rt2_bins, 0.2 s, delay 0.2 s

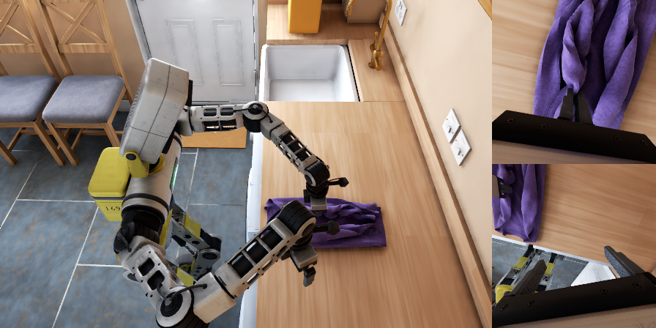R 457 -257 1152, 5 2 -100, 46 -89 0, 110. L 562 22 942, 13 0 -99, -1 -100 0, 5. Base. Camera 387 -644 1998, -6 64 -77, 100 4 -4

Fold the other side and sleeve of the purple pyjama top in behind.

0 128 128 128 128 128 128 1 128 128 128 128 128 128 239 128 128 128
